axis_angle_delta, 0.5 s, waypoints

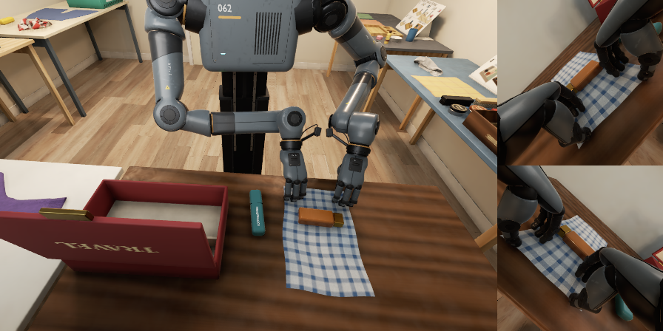R 376 136 16, 0 2 -100, 100 1 0, 32, tips 17 22 123, 26 71 124, 6 70 124, -15 72 121. L 398 270 16, 0 0 -100, -94 34 0, 32, tips 17 -23 123, 26 -71 125, 6 -71 125, -15 -71 121. Base. Camera 852 -60 582, -72 7 -69, 7 100 3

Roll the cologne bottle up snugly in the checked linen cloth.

right position: 0.6 -0.1 -0.6; rotation: -0.91 0.42 -0.03 0.7; gripper: 1.3; thumb: 0.0 0.5 0.0; index: 0.0 -0.6 0.0; middle: 0.0 -0.6 0.0; ring: 0.0 -0.8 0.0
left position: 0.5 -0.1 -0.5; gripper: 1.8; thumb: 0.0 -0.5 0.0; index: -0.1 0.9 0.0; middle: 0.0 0.8 0.0; ring: 0.0 0.8 0.0
base: 0.0 0.0 0.0
